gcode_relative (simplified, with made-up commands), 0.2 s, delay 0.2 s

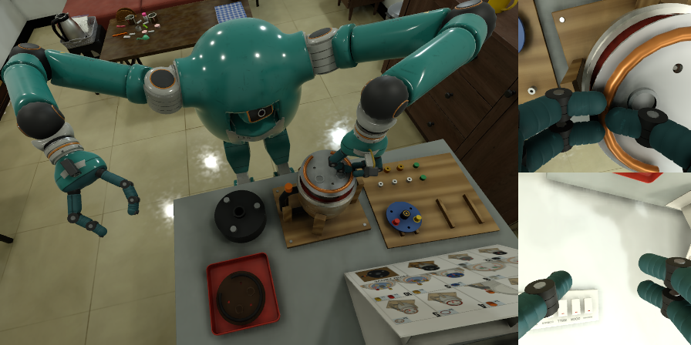R 479 -323 322, 75 39 -54, -46 89 0, 50, tips 0 -34 146, 12 33 147, -12 33 147. L 437 192 217, -2 -4 -100, -26 -96 5, 0, tips 0 9 130, 12 -7 131, -12 -7 131. Base. Camera 745 -34 784, -54 1 -84, 19 97 -11

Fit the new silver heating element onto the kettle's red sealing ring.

T1 G91 G1 X0.0 Y0.0 Z0.0 A0.0 B0.0 C0.0 S49.6
T2 G91 G1 X0.0 Y0.0 Z-1.4
T2 M100 (thumb) 0.0 -0.1 -1.0
T2 M100 (index) 0.0 -1.0 1.1
T2 M100 (middle) 0.0 -1.0 1.0
